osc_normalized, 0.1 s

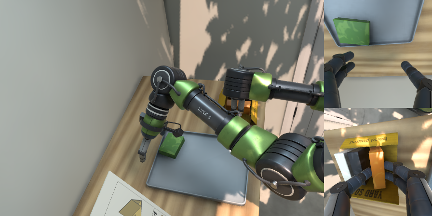R 613 -19 66, 14 -20 -97, -50 83 -24, 19, tips 0 -18 145, 12 18 146, -12 18 146. L 691 313 102, 26 10 -96, -36 93 0, 94, tips 0 56 146, 12 -55 146, -12 -55 147. Base. Camera 219 551 774, 59 -38 -71, -67 -73 -16

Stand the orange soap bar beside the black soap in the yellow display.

[0.000, 0.000, -0.004, 0.000, 0.000, 0.000, 0.92, 0.000, -0.038, 0.015, 0.000, 0.034, 0.013, 0.000, 0.035, 0.011, 0.000, 0.000, 0.000, 0.000, 0.000, 0.000, -0.49, 0.000, 0.000, 0.000, 0.000, 0.000, 0.000, 0.000, 0.000, 0.000, 0.000, 0.000, 0.000]
